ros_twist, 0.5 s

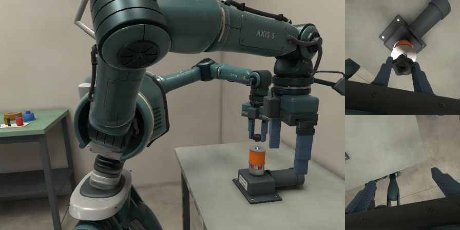R 409 -309 323, 0 0 -100, 0 -100 0, 110. L 482 91 216, 0 0 -100, 66 -75 0, 37. Base. Camera 203 -765 523, -3 97 -25, 100 2 -3

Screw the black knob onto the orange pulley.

right_twist: {linear: {x: 0.000, y: 0.000, z: 0.000}, angular: {x: 0.00, y: 0.00, z: 0.00}}
right_gripper: {position: 0.110}
left_twist: {linear: {x: 0.001, y: -0.007, z: -0.020}, angular: {x: 0.00, y: 0.00, z: 0.00}}
left_gripper: {position: 0.000}
cmd_vel: {linear: {x: 0.000, y: 0.000}, angular: {z: 0.000}}
